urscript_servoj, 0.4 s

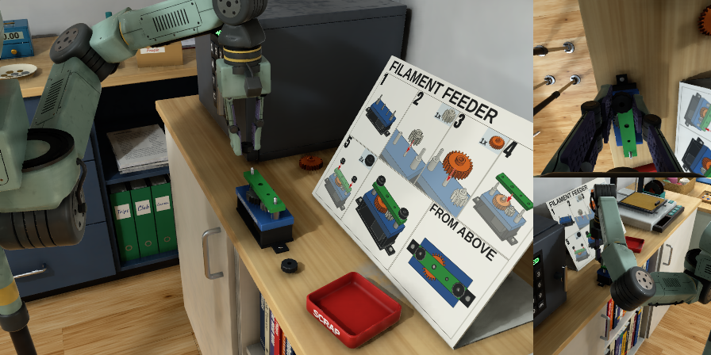R joints -79 109 59 115 58 107 47, 574 97 992, 1 -1 -100, 100 -6 1, 24. Torso joints 555. Base. Camera 343 -724 1405, 27 82 -50, 95 -31 0
servoj([-1.3832, 1.9035, 1.0220, 2.0061, 1.0097, 1.8692, 0.8263])
rq_move(205)
set_torso([0.555])
set_base([0.000, 0.000, 0.0000])

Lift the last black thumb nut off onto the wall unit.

servoj([-1.4846, 1.9166, 1.0848, 2.0102, 1.0329, 1.8220, 0.8694])
rq_move(255)
